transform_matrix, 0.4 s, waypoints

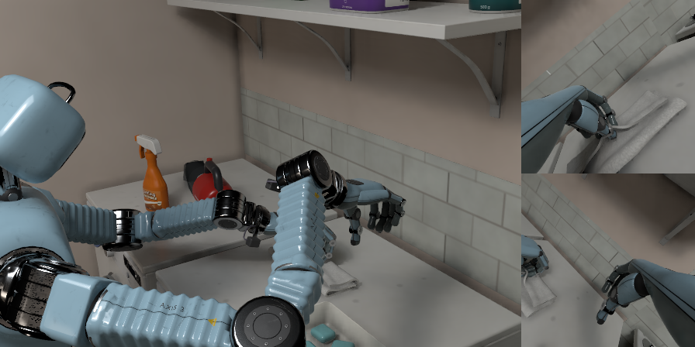R 661 -150 195, 11 3 -99, 96 26 11, 44, tips 16 59 128, 25 119 128, 6 119 127, -11 120 122, -28 123 106. L 694 73 31, 20 -4 -98, -96 17 -20, 0, tips 16 -77 127, 25 -93 127, 6 -94 128, -11 -90 123, -27 -93 106. Camera 22 -982 695, 43 84 -34, 88 -47 -6
right matrix: -0.258 0.960 0.106 0.661 0.966 0.257 0.031 -0.150 0.002 0.110 -0.994 0.195; gripper: 0.044; thumb: 0.016 0.059 0.128; index: 0.025 0.119 0.128; middle: 0.006 0.119 0.127; ring: -0.011 0.120 0.122; little: -0.028 0.123 0.106
left matrix: -0.173 -0.964 0.200 0.694 -0.985 0.169 -0.039 0.073 0.004 -0.204 -0.979 0.031; gripper: 0.000; thumb: 0.016 -0.077 0.127; index: 0.025 -0.093 0.127; middle: 0.006 -0.094 0.128; ring: -0.011 -0.090 0.123; little: -0.027 -0.093 0.106

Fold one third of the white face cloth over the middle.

right matrix: -0.251 0.961 0.113 0.660 0.968 0.249 0.031 -0.150 0.002 0.117 -0.993 0.195; thumb: 0.016 0.059 0.127; little: -0.028 0.122 0.106
left matrix: -0.173 -0.975 0.138 0.698 -0.985 0.172 -0.023 0.074 -0.001 -0.140 -0.990 0.042; thumb: 0.017 -0.086 0.124; index: 0.024 -0.089 0.127; middle: 0.006 -0.090 0.127
